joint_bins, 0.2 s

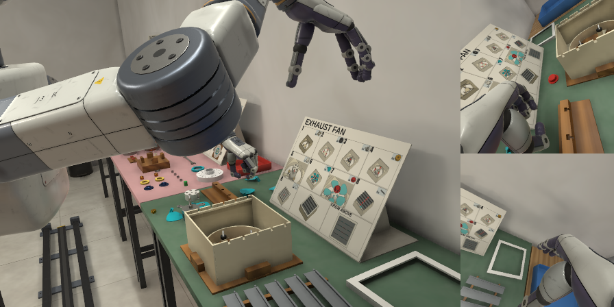R joints 101 29 -66 86 -114 99 -129, 622 -123 1260, 0 0 -100, 100 0 0, 96, tips 15 -12 123, 21 106 124, 4 106 125, -13 107 122, -28 104 102. L joints 32 60 -32 80 100 -61 -56, 566 390 898, 8 -10 -99, -61 78 -13, 13, tips 18 -27 106, 17 -67 108, 7 -43 74, -10 -40 66, -21 -40 59. Torso joints 729. Base. Camera 353 -762 1346, 14 95 -29, 98 -17 -8

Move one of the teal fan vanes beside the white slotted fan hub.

128 128 128 128 128 128 128 255 128 128 128 128 128 128 128 128 128 128 128 128 128 128 128 124 130 130 107 137 139 121 36 128 128 128 128 128 128 128 128 128 128 128 128 128 128 128 128 128 128 128
